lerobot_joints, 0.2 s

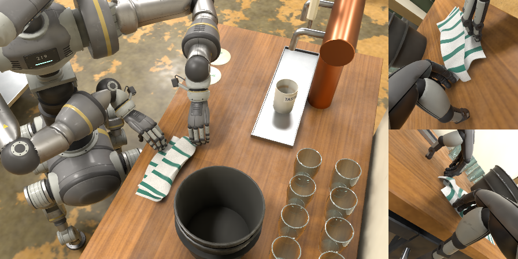R joints 92 -7 -102 115 -164 94 -95, 433 223 899, 30 7 -95, 78 56 29, 79, tips 13 -6 104, 18 85 105, 3 86 105, -11 86 103, -23 84 88. L joints -46 78 57 131 72 -52 -5, 476 360 916, 4 19 -98, -81 57 8, 49, tips 13 -9 104, 18 -71 105, 3 -70 105, -11 -70 102, -23 -72 92. Torso joints 187. Camera 1209 34 1869, -60 25 -76, 41 91 -1
{"right_j1.pos": 92.0, "right_j2.pos": -7.4, "right_j3.pos": -101.5, "right_j4.pos": 114.9, "right_j5.pos": -164.5, "right_j6.pos": 94.2, "right_j7.pos": -95.1, "right_grip.pos": 98, "right_thumb_x.pos": 12.7, "right_thumb_y.pos": -6.5, "right_thumb_z.pos": 104.5, "right_index_x.pos": 17.8, "right_index_y.pos": 85.0, "right_index_z.pos": 105.0, "right_middle_x.pos": 3.5, "right_middle_y.pos": 85.5, "right_middle_z.pos": 105.4, "right_ring_x.pos": -10.7, "right_ring_y.pos": 86.0, "right_ring_z.pos": 102.6, "right_little_x.pos": -23.3, "right_little_y.pos": 83.8, "right_little_z.pos": 88.0, "left_j1.pos": -45.8, "left_j2.pos": 78.1, "left_j3.pos": 56.6, "left_j4.pos": 131.1, "left_j5.pos": 72.3, "left_j6.pos": -52.2, "left_j7.pos": -5.1, "left_grip.pos": 60, "left_thumb_x.pos": 12.8, "left_thumb_y.pos": -9.2, "left_thumb_z.pos": 104.4, "left_index_x.pos": 18.1, "left_index_y.pos": -71.0, "left_index_z.pos": 105.1, "left_middle_x.pos": 3.0, "left_middle_y.pos": -69.9, "left_middle_z.pos": 105.3, "left_ring_x.pos": -10.8, "left_ring_y.pos": -70.0, "left_ring_z.pos": 102.0, "left_little_x.pos": -22.9, "left_little_y.pos": -71.9, "left_little_z.pos": 91.8, "t1.pos": 187.0}

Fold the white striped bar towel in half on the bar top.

{"right_j1.pos": 92.0, "right_j2.pos": -7.4, "right_j3.pos": -101.5, "right_j4.pos": 114.7, "right_j5.pos": -164.0, "right_j6.pos": 94.1, "right_j7.pos": -95.3, "right_grip.pos": 95, "right_thumb_x.pos": 12.3, "right_thumb_y.pos": -7.0, "right_thumb_z.pos": 104.5, "right_index_x.pos": 18.0, "right_index_y.pos": 79.2, "right_index_z.pos": 106.2, "right_middle_x.pos": 3.5, "right_middle_y.pos": 84.9, "right_middle_z.pos": 105.4, "right_ring_x.pos": -10.6, "right_ring_y.pos": 86.2, "right_ring_z.pos": 102.5, "right_little_x.pos": -23.4, "right_little_y.pos": 84.6, "right_little_z.pos": 87.3, "left_j1.pos": -45.6, "left_j2.pos": 79.3, "left_j3.pos": 56.3, "left_j4.pos": 128.4, "left_j5.pos": 73.7, "left_j6.pos": -51.7, "left_j7.pos": -6.9, "left_grip.pos": 61, "left_thumb_x.pos": 13.1, "left_thumb_y.pos": -9.4, "left_thumb_z.pos": 104.4, "left_index_x.pos": 17.7, "left_index_y.pos": -72.1, "left_index_z.pos": 105.2, "left_middle_x.pos": 3.0, "left_middle_y.pos": -70.0, "left_middle_z.pos": 105.3, "left_ring_x.pos": -10.8, "left_ring_y.pos": -70.2, "left_ring_z.pos": 102.0, "left_little_x.pos": -22.9, "left_little_y.pos": -71.9, "left_little_z.pos": 91.8, "t1.pos": 186.5}
